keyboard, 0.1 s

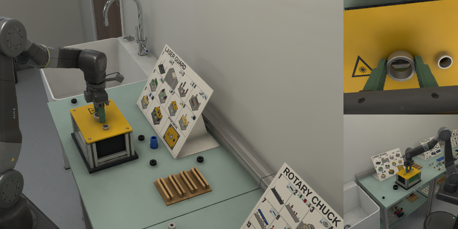R -275 893 1287, -1 100 -1, 43 0 -90, 44. Base. Camera 1923, -1 57 82, 100 1 0

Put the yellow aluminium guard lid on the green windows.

> f2 x10
